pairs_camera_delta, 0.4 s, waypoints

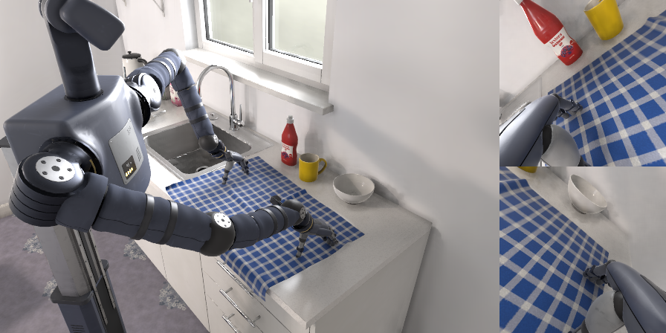R 201 254 1230, 3 85 52, 83 -31 47, 96, tips 15 -12 123, 21 106 124, 4 106 125, -13 107 122, -28 104 102. L -57 42 1592, 3 85 52, -78 35 -52, 96, tips 15 12 123, 21 -105 125, 4 -106 125, -13 -107 121, -28 -104 102. Camera 1789, -3 -85 -52

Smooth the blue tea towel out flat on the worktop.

R: position x=+3 y=+0 z=+0 rotation rx=-0.1 ry=-0.3 rz=-0.1 thumb thumb_x=+0 thumb_y=+0 thumb_z=+0 | L: position x=+1 y=+0 z=+0 rotation rx=-0.1 ry=+0.0 rz=+0.1 thumb thumb_x=+0 thumb_y=+0 thumb_z=+0 index index_x=+0 index_y=-2 index_z=-1 middle middle_x=+1 middle_y=-1 middle_z=+0 ring ring_x=+0 ring_y=+0 ring_z=+0 little little_x=+0 little_y=+0 little_z=+0
